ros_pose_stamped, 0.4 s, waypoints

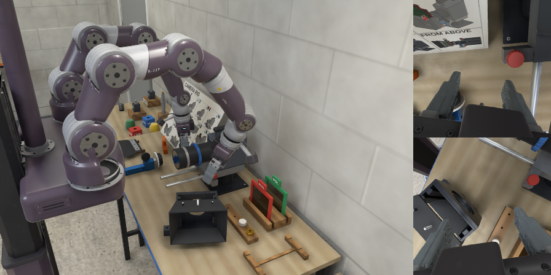R 428 -112 218, -23 31 -92, 80 60 0, 94. L 464 225 129, 5 1 -100, -28 -96 -2, 64. Base. Camera -10 -920 823, 40 79 -47, 89 -45 1
right_pose: {position: {x: 0.4281, y: -0.1123, z: 0.2176}, orientation: {x: -0.441, y: -0.876, z: -0.088, w: 0.173}}
right_gripper: {position: 0.0939}
left_pose: {position: {x: 0.4639, y: 0.2246, z: 0.1292}, orientation: {x: -0.990, y: 0.141, z: -0.026, w: 0.007}}
left_gripper: {position: 0.0643}
base: {forward: 0.0000, left: 0.0000, turn_left: 0.000}

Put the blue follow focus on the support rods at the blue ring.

right_pose: {position: {x: 0.4272, y: -0.1141, z: 0.2176}, orientation: {x: -0.430, y: -0.882, z: -0.086, w: 0.175}}
right_gripper: {position: 0.0940}
left_pose: {position: {x: 0.4505, y: 0.2425, z: 0.1292}, orientation: {x: -0.985, y: -0.172, z: -0.032, w: 0.001}}
base: {forward: -0.0004, left: 0.0000, turn_left: 0.000}
